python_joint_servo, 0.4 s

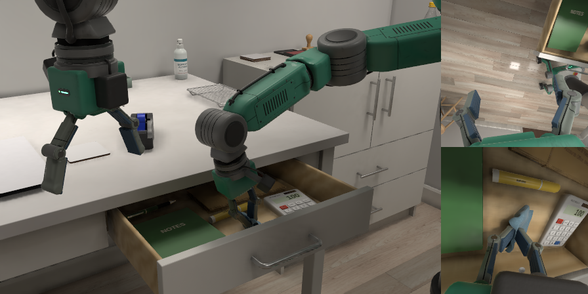R joints 80 -22 72 50 -85 -91 99, 432 123 38, -13 -28 -95, -40 -86 31, 4. L joints 155 14 -21 105 -4 -47 -22, 443 497 288, 0 0 -100, 0 -100 0, 116. Torso joints 241. Base. Camera 37 858 524, 50 -79 -37, -85 -53 0
right.servo_j([1.395, -0.392, 1.256, 0.880, -1.492, -1.580, 1.720])
right.gripper.move(0.004)
left.servo_j([2.709, 0.249, -0.374, 1.832, -0.076, -0.816, -0.390])
left.gripper.move(0.116)
torso.move(0.241)
base.move(0.000, 0.000, 0.000)

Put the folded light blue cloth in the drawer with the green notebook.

right.servo_j([1.362, -0.341, 1.272, 0.957, -1.571, -1.454, 1.760])
right.gripper.move(0.003)
left.servo_j([2.708, 0.249, -0.374, 1.833, -0.076, -0.814, -0.390])
torso.move(0.242)
